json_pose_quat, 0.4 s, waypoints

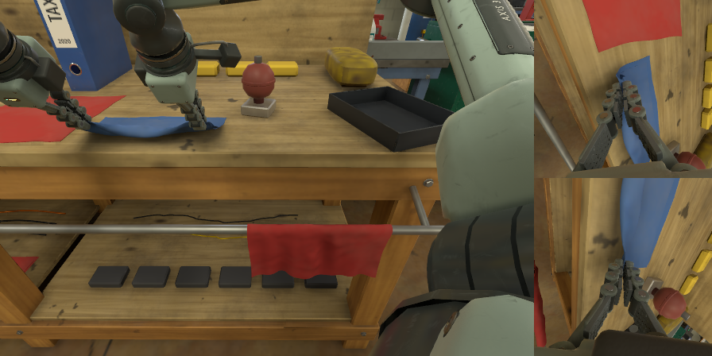R 555 -302 910, 42 -42 -80, 56 -57 60, 2. L 712 -145 910, 50 -40 -77, 54 -55 63, 2. Camera 130 -62 1107, 58 -58 -57, -70 -71 0
{"right": {"position": [0.555, -0.302, 0.910], "rotation": [0.292, 0.877, 0.362, 0.121], "gripper": 0.002}, "left": {"position": [0.712, -0.145, 0.910], "rotation": [0.298, 0.865, 0.371, 0.162], "gripper": 0.002}}

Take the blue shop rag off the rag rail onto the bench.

{"right": {"position": [0.539, -0.285, 0.891], "gripper": 0.000}, "left": {"position": [0.696, -0.128, 0.891], "rotation": [0.280, 0.872, 0.371, 0.153], "gripper": 0.000}}
